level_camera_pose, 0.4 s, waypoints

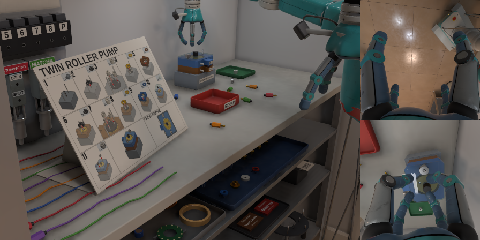R 49 303 1548, 1 100 0, 1 0 100, 35, tips 0 -24 123, 24 0 123, 0 24 124, -24 0 123. L 274 218 630, 0 100 0, -19 0 98, 126, tips 0 73 123, 73 0 123, 0 -73 123, -73 0 123. Base. Camera 484, 0 37 93, 100 -1 0
R512576637501600500501500600035t500500500i500500500m500500500r500500500 L568555407500600500481500598126t500500500i500500500m500500500r500500500 B500500500

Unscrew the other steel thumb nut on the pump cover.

R508579636501600500515500599035m500501500 L568555408500600500481500598126
